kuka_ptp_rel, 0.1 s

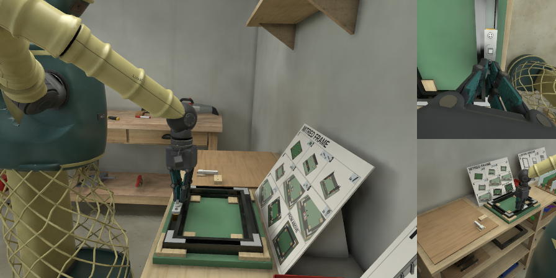R joints 136 51 25 117 -75 -56 -34, 639 -351 930, 0 -1 -100, -98 18 0, 8. Torso joints 654. Camera 814 -1078 1294, -13 96 -25, 99 14 3

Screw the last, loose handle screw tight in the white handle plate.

PTP_REL {A1 0.18, A2 -0.91, A3 -0.87, A4 -0.52, A5 0.79, A6 0.90, A7 10.95}
GRIP(0.0)
SET_torso({t1 1.3})
